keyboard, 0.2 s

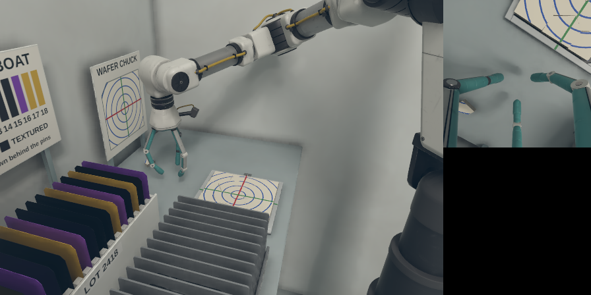R -138 491 795, 6 100 6, -27 7 -96, 54, tips 0 -33 200, 29 17 199, -29 17 200. Base. Camera 1337, 1 47 88, 100 -1 0

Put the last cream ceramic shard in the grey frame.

> a30 w35 k1 e1 j1 x1
